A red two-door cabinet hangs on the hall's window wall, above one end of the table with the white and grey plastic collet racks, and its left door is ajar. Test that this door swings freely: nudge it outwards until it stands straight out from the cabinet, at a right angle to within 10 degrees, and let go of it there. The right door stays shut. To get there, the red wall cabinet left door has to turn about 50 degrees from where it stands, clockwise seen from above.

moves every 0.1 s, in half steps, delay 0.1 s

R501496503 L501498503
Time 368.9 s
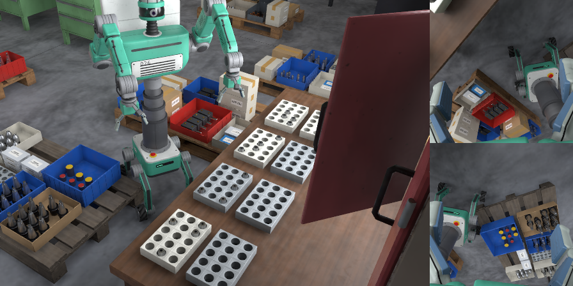C537 R418777648500600500410500455116e385687720 L531777718500600501411500455116e506682788

B502501500
B507505499
R499498502 B515510498
B522515497
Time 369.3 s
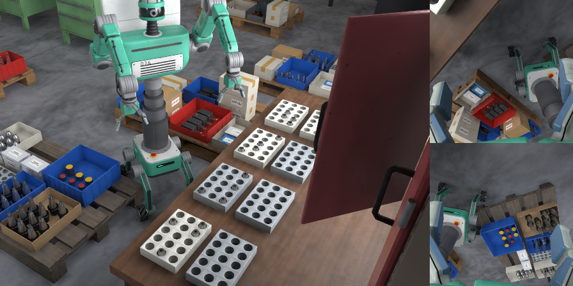C537 R419777647500600500410500456116e386687719 L532777716500600501410500455116e508682788

B529519496
B536524495
L502498504 B543528495
B548531494
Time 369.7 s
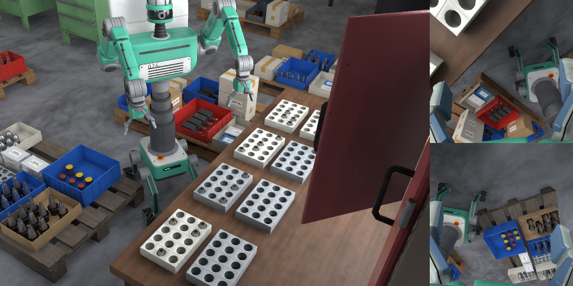C537 R431777640500600499410500457116e397687713 L544777707500600501410500457116e520682780

L502498501 B552534493
B556536493
B559538493
B561539492
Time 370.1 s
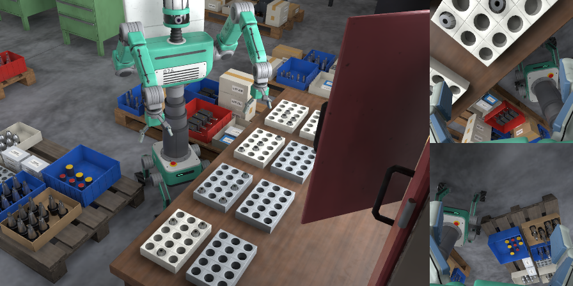C537 R451777626500600500409500458116e417687701 L565777692500600501409500458116e541682765

B562540492
B562540492
B561539492
B559538492
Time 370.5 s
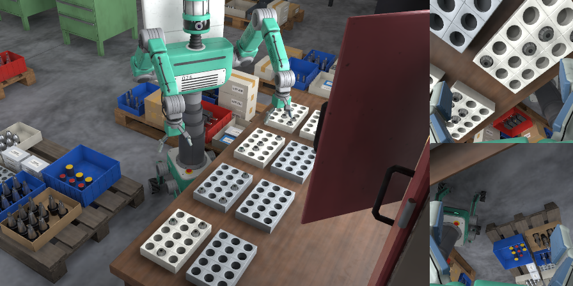C537 R473778610500600500408500460116e441687685 L589777673500600501408500460116e565682747

B556536493
B551534494
B547531494
B542527494
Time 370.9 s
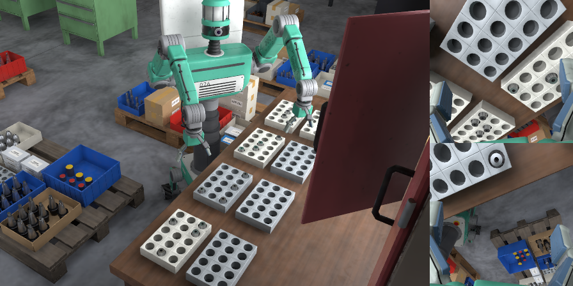C537 R492778595500600500407500462116e462687671 L610777656500600501407500462116e588682730

B536523495
B529519497
B522515498
B514509498
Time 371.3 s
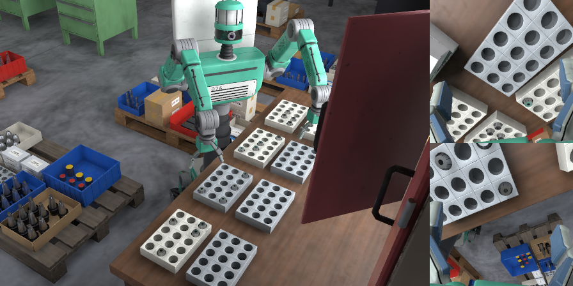C537 R504777586499600500407499463116e476687661 L622777645499600501407500463116e603682718

B507504499
B502498503
B502491509
R497498501 B504482516
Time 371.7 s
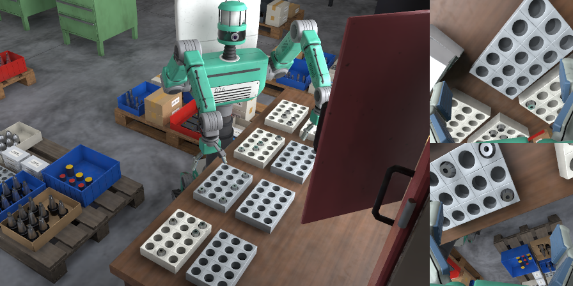C537 R507777584500600500407499463116e479687658 L625777643499600501407500463116e606682715

B506474524
B508466532
B511459539
B513452546
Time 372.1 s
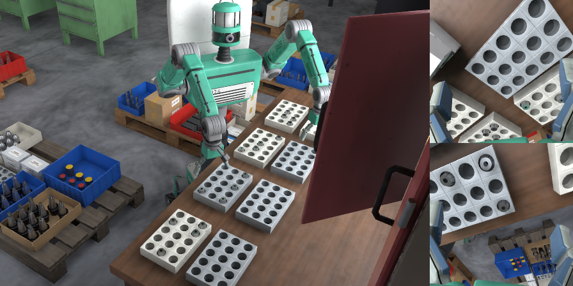C537 R510777576500600499410499456116e477687649 L623777644499600501410500456116e599682715

B515447552
B516442557
B518438561
B519434564
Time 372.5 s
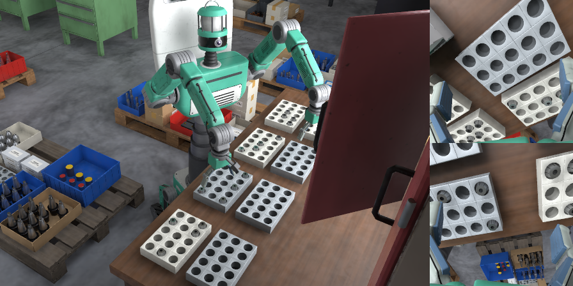C537 R517777561500600500418500443116e474687630 L619777646499600501418500443116e586682712

B520431567
B521429569
B521428569
B521428569
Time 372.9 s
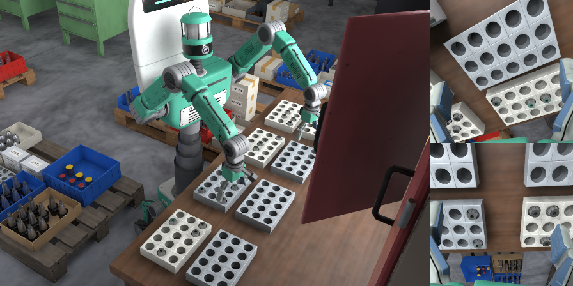C537 R531777545500600500430500428116e475687604 L614777647499600501431500428116e569682707

B521430568
B520432566
B519435563
B517439559
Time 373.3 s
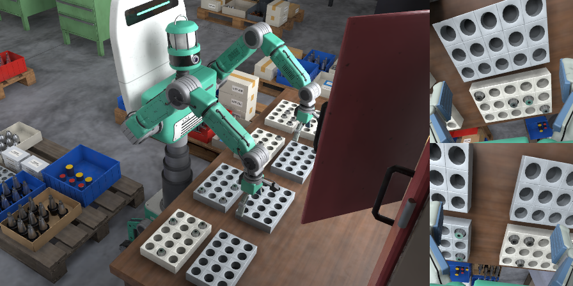C537 R547778530500600500446500416116e481687578 L608777647499600501446500416116e553682697

B516444555
B514449550
B513456543
B510462537
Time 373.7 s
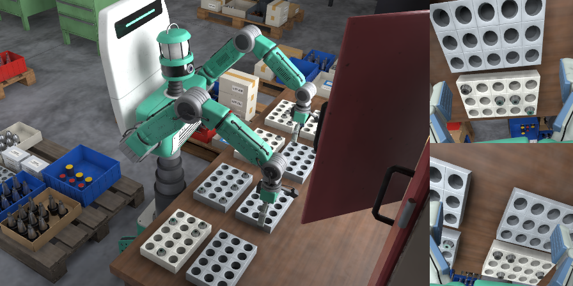C537 R562778521500600500459500409116e490687558 L604777646499600501459500409116e542682687

B508469529
B506477522
B504485514
B501493507
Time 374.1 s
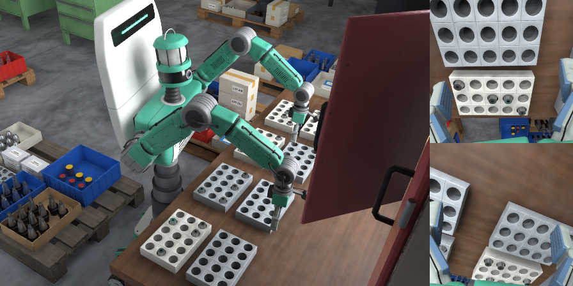C537 R570778518500600500467500406116e496687548 L602777646499600501467500406116e536682681

hold
hold
hold
hold
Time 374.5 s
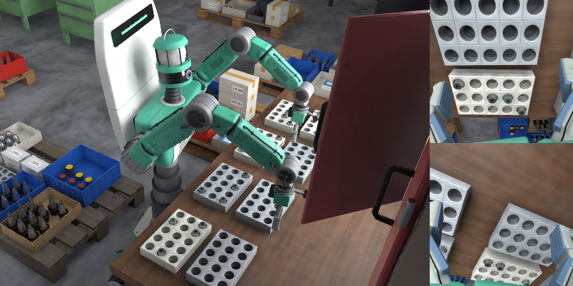C537 R571777519500600499467500405116e497687547 L602777647499600500467500405116e536682680

hold
hold
hold
hold
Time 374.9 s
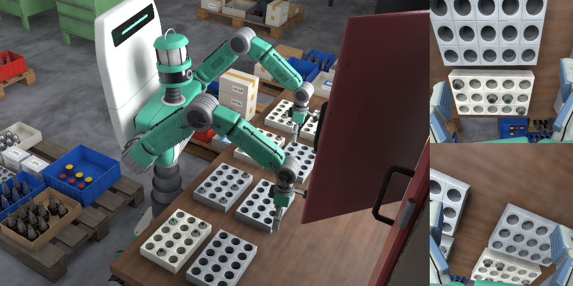C537 R570777518500600500467500405116e497687546 L602777646499600501467500405116e535682680

hold
R499482486496500491460
R502466466493500481460
R500450446491500473460
R498444433488502469500
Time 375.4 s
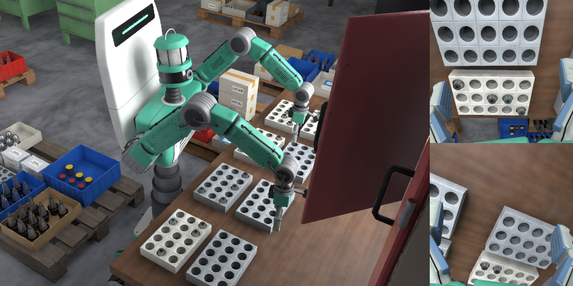C537 R571775515506600497467499406115e494685545 L602777646499600500467500405116e535682680

R493438423486502466460
R489434418487500464460
R484432418487500464460
R482432419487502464470
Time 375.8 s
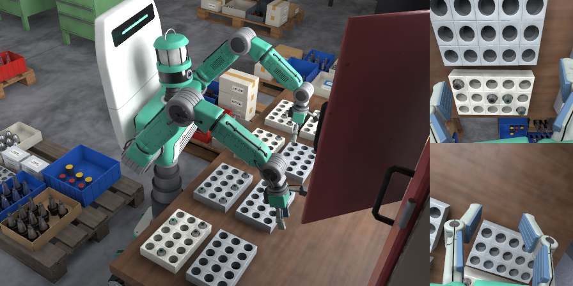C537 R571763499529595489467499406036e482679539 L602777646499600500467500405116e535682680

R480432422486502466500
R479430424484502465500
R479430424484502465500
R480430425486500466500
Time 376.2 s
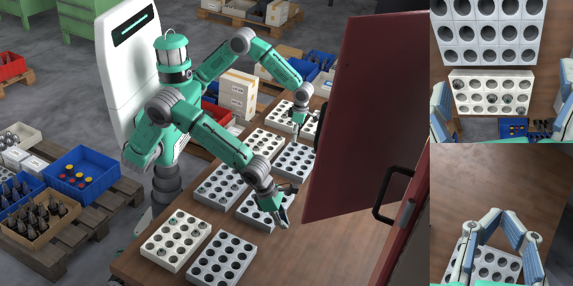C537 R567749482552583480466499406003e467675532 L602777646499600501467500405116e536682680

R481430423486500466500
R484430422487502464500
R487430422487502464500
R490428421484502465500
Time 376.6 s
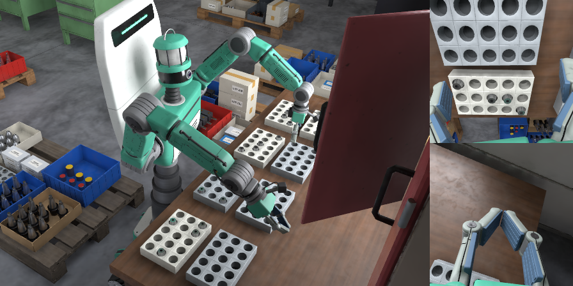C537 R564735466571565473465500406003e453676521 L602777646499600501467500405116e536682680

R496428422484502465500
R504426425487500464500
R512426426487500464500
R523428427487502464500
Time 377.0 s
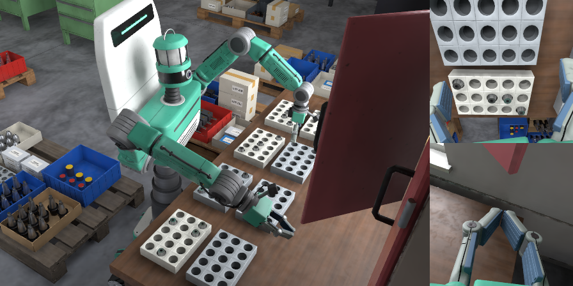C537 R563720449584542467464500407003e443684509 L602777646499600501467500405116e536682680

R538432430484502465500
R552436431484500465500
R566444437488500467500
R574454447489502472500
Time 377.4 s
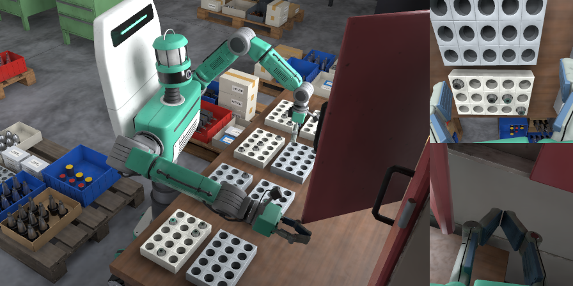C537 R571706433592517464464500407003e447698495 L602777646499600501467500405116e536682680

R576464464492502479500
R570472482495500485500
R553482495
R535488500
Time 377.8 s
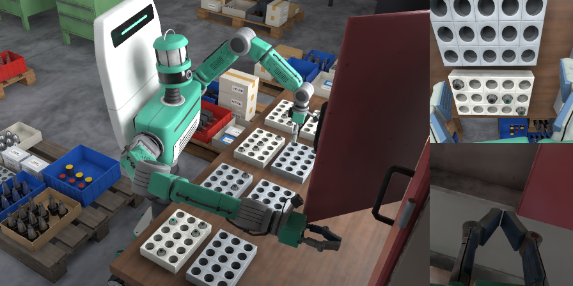C537 R586699423593501463463500407003e464711490 L602777646499600501467500405116e536682680

R517492506499500497500
hold
hold
R499494506
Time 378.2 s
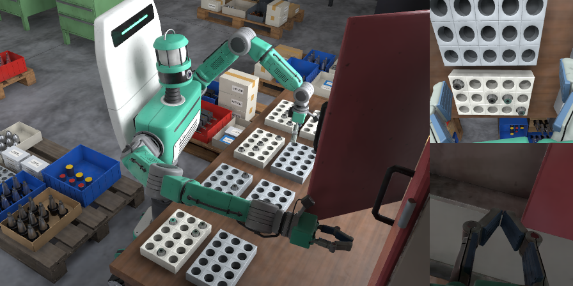C537 R591698423593500463463501407003e471714492 L602777646499600501467500405116e536682680

hold
R499496506
hold
hold
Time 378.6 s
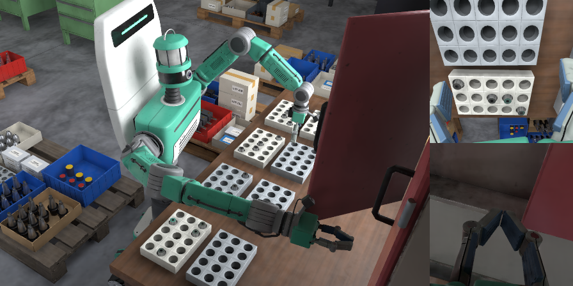C537 R591698423593500463463501407003e471714492 L602777646499600501467500405116e536682680

R496494507
R495490509
hold
R495492509
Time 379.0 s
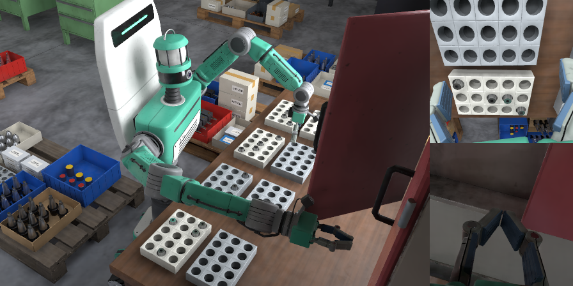C537 R591698423593500463463501407003e471714492 L602777646499600501467500405116e536682680

hold
hold
hold
R493496524
R485496544500498500500
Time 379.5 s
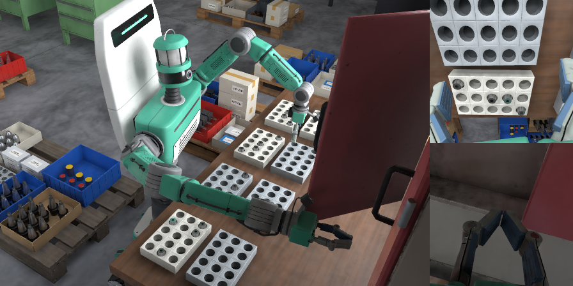C537 R590698424593500463463501407003e470713492 L602777646499600501467500405116e536682680

R475494564
R469496575500496500500
R466498587
R462500589499494502500
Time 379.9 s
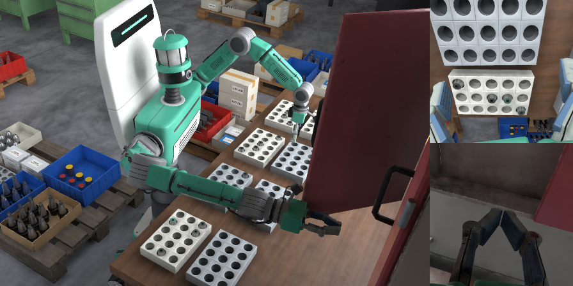C537 R585698436594499465465501406003e459705492 L602777646499600501467500405116e536682680

R463498595499494502500
R466498594502494501500
R473496598
R478496597500496500500
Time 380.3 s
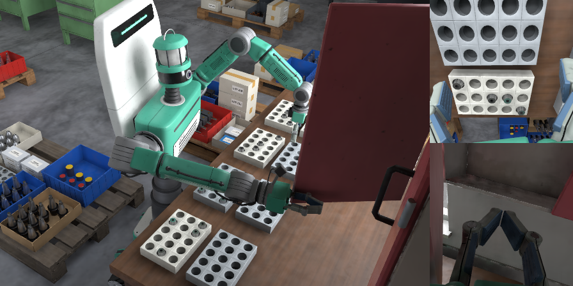C537 R578698455595500468468501405003e446695497 L602777646499600501467500405116e536682680

R485494601499494502500
R490494601499494502500
R497494601500494500500e494472529
R503494598e497494505
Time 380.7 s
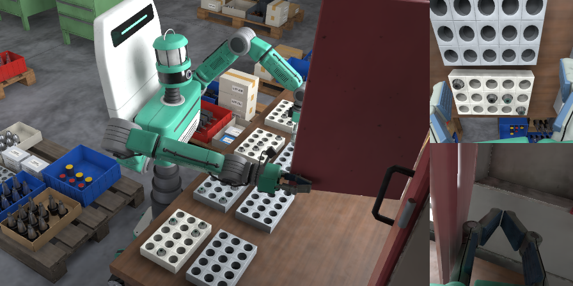C537 R575698475596500471471501404003e440686506 L602777646499600501467500405116e536682680

R507494589500496500500e500504496
R508496580499496502500e507500500
R510496572499496502500e515494509
R514496562500496500500e519490514
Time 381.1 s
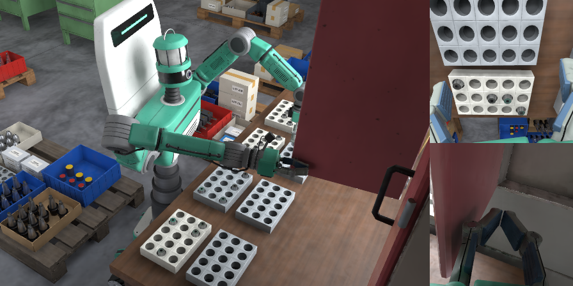C537 R576698492596500473473500404003e439684508 L602777646499600501467500405116e536682680

R514498553500496500500
R514498546
R512498538500498500500
R512496531
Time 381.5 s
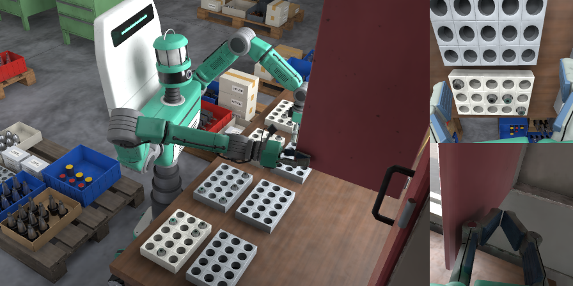C537 R579698503597500475475500403003e442681512 L602777646499600501467500405116e536682680

R507496523500498500500
R503496518
R500496512
hold
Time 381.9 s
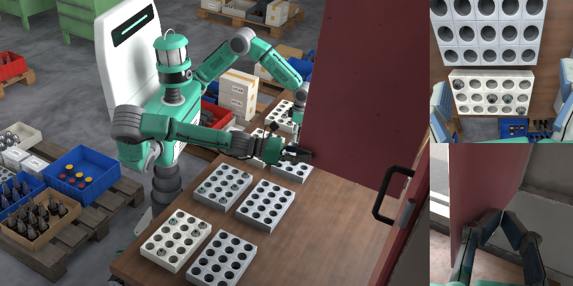C537 R581698507597500476476501403003e444680514 L602777646499600501467500405116e536682680

hold
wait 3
R499496502
hold
hold
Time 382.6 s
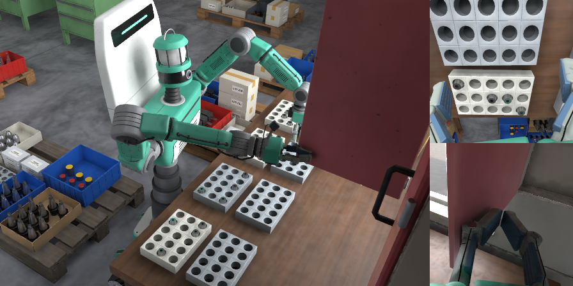C537 R581698506597500476476501403003e445680514 L602777646499600501467500405116e536682680

hold
R480510506
R457528509e470522468
R434548512e452556429
R424566513e448588405
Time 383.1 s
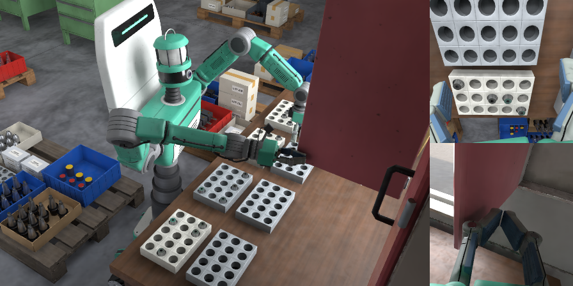C537 R575702507597500476476500403003e441681511 L602777646499600500467500405116e536682680

R426582514e456594410
R436586513500500500540e469594425
R451578512498500499540e481596432
R463570510500500500540e490598440
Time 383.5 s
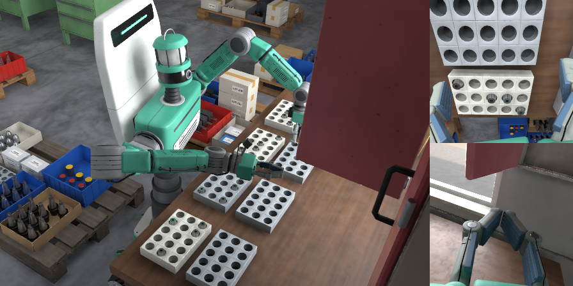C537 R561720509597500476476501403003e431699494 L602777646499600501467500405116e536682680

R474552508500500500540e496584453
R484536504500500500540e496564467
R491516504498498499540
R495504504500498500540
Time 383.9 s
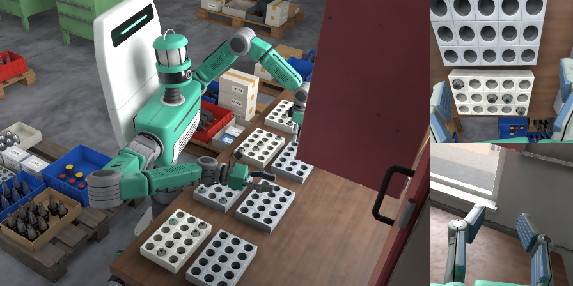C537 R556730510597500476476501403053e429717484 L602777646499600501467500405116e536682680

R498496503500500500540
R498496503500500500540
R498496503500500500522
R499496502
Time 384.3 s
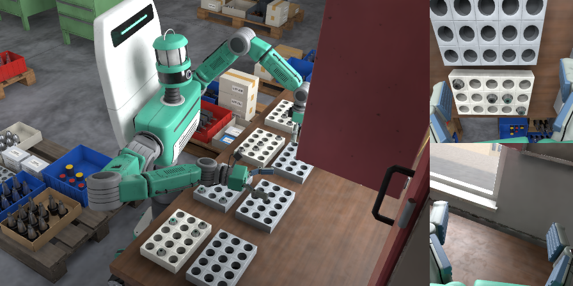C537 R556730510597500476476501403113e429718483 L602777646499600501467500405116e536682680

hold
hold
hold
hold
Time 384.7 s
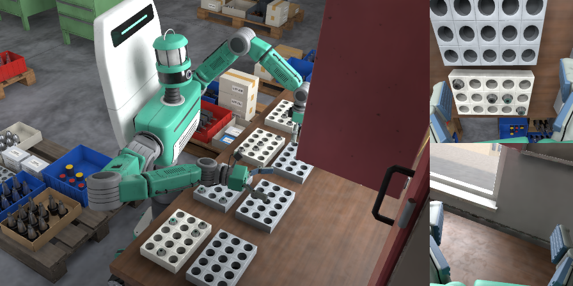C537 R556730510597500476476501403116e429718483 L602777646499600501467500405116e536682680

hold
hold
hold
hold
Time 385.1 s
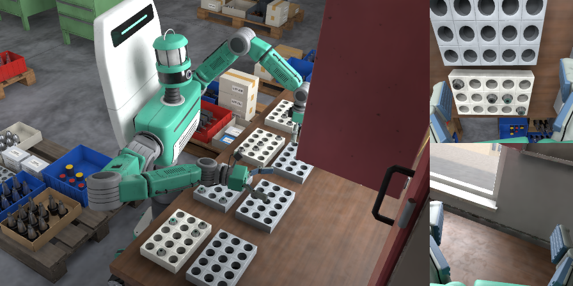C537 R556730510597500476476501403116e429718483 L602777646499600501467500405116e536682680

done
